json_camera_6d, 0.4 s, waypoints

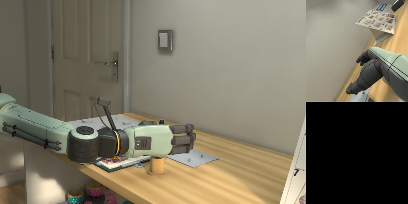R 49 71 933, 42 -10 90, 91 11 -41, 91, tips 20 1 150, 27 112 151, 5 110 150, -16 113 146. Camera 1140, 3 -98 -18
{"arm": {"position": [0.049, 0.071, 0.933], "rotation": [0.056, -0.989, -0.135, 0.906, 0.107, -0.411], "gripper": 0.091, "thumb": [0.020, 0.001, 0.150], "index": [0.027, 0.112, 0.151], "middle": [0.005, 0.110, 0.150], "ring": [-0.016, 0.113, 0.146]}}

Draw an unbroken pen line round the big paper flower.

{"arm": {"position": [0.037, 0.074, 0.901], "rotation": [-0.003, -0.992, -0.129, 0.864, 0.062, -0.500], "gripper": 0.075, "thumb": [0.019, 0.008, 0.149], "index": [0.027, 0.101, 0.150], "middle": [0.005, 0.101, 0.150], "ring": [-0.016, 0.102, 0.146]}}
